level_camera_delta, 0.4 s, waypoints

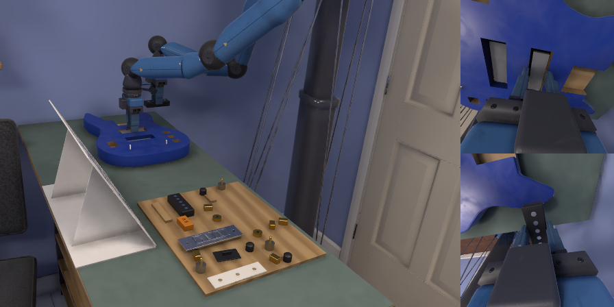R -264 543 1771, -1 100 0, -52 0 85, 37. L -322 592 1558, 0 100 0, -51 0 86, 34. Base. Camera 652, 3 40 92, 100 -7 0

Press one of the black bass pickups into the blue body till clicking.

R500499494500500500487 L502492495500499500509 B500500500
